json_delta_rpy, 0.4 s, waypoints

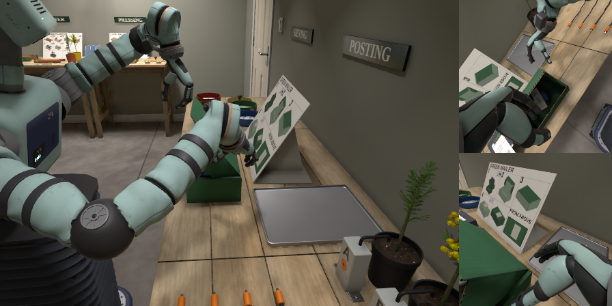R 606 -83 965, -28 52 -81, 96 21 -20, 76, tips 13 -6 105, 18 84 105, 3 83 105. L 456 48 1093, -43 11 -89, -87 20 45, 26, tips 12 -20 104, 18 -59 105, 4 -59 105. Base. Camera 497 -754 1318, 13 89 -44, 99 -14 1

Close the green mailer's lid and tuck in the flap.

{"right": {"position": {"x": 19.6, "y": 21.6, "z": -8.2}, "rotation": {"roll": 5.3, "pitch": 14.1, "yaw": -9.1}, "thumb": {"thumb_x": 0.1, "thumb_y": 0.0, "thumb_z": 0.0}, "index": {"index_x": -0.1, "index_y": -0.7, "index_z": 0.0}, "middle": {"middle_x": 0.1, "middle_y": 0.3, "middle_z": 0.0}}, "left": {"position": {"x": 0.8, "y": -7.6, "z": 9.3}, "rotation": {"roll": 0.2, "pitch": 3.6, "yaw": 4.3}, "thumb": {"thumb_x": 0.2, "thumb_y": -0.8, "thumb_z": 0.1}, "index": {"index_x": -0.1, "index_y": 0.6, "index_z": 0.0}, "middle": {"middle_x": -0.9, "middle_y": 1.4, "middle_z": 0.0}}, "base": {"forward": -0.1, "left": 0.0, "turn_left": 0.0}}
